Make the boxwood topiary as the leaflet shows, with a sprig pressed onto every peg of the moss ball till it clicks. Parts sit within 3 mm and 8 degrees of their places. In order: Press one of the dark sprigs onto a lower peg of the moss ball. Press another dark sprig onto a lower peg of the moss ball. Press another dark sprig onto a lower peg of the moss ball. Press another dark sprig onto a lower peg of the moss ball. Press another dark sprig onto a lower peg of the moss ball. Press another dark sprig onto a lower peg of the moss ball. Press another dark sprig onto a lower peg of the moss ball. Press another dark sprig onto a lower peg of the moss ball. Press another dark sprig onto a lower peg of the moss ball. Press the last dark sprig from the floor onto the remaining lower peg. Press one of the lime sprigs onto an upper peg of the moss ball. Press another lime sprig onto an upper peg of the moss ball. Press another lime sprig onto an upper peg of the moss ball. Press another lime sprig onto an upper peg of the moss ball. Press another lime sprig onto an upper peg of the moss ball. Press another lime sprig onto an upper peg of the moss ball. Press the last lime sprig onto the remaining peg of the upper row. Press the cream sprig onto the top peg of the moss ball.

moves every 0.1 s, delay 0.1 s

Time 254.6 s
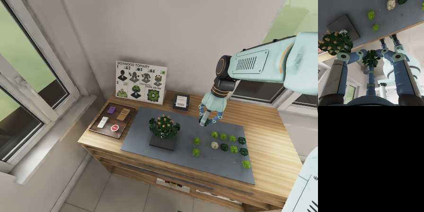C548 R551616336489599487538492408026t500481646i517510646m478512646e555513267 E515548

B512510500
Rt499510495i497498498
hold
hold
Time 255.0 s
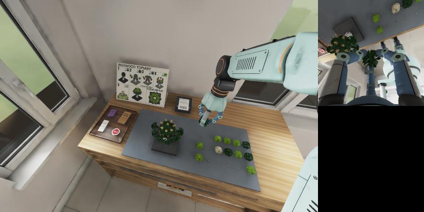C548 R551616337489599487538492408026t500481646i516510645m478512646e554514268 E515548

hold
hold
hold
hold
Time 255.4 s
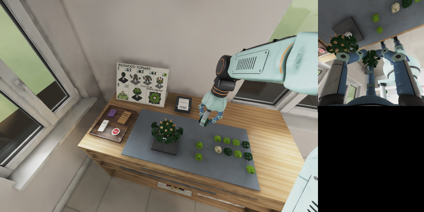C548 R551616336489599487538492408026t500481646i516510645m478512646e555514268 E515548

R496498504
R492497509
R488498514
R484499517
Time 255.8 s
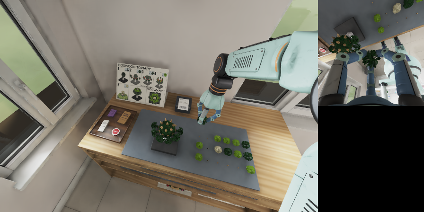C548 R548615340489599487538492408026t500481646i516510645m478512646e554515270 E515548

R479499521501499500500
R475500524
R474501526
R474502527
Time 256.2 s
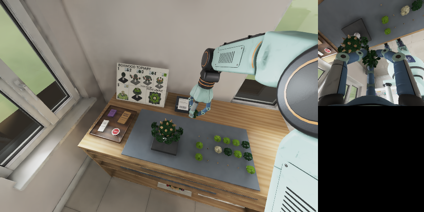C548 R538615350489599487538492408026t500481646i516510645m478512646e550520278 E515548

R474504526501499500500
R474506526
R474507526
R475509526501499500500
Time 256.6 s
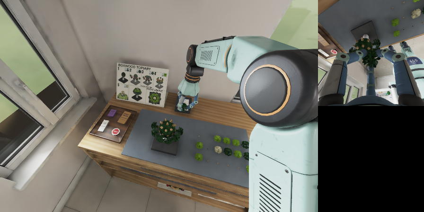C548 R527617362490599488539493408026t500481646i516510645m478512646e544528288 E515548

R476512524
R476516522501499500500
R478521520
R480525518501499500500
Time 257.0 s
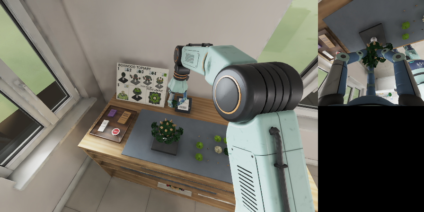C548 R516624371491599488541493409026t500481646i516510645m478512646e539539297 E515548

R483529514501499500500
R486532510501498500500
R490535506501498500500
R494536502
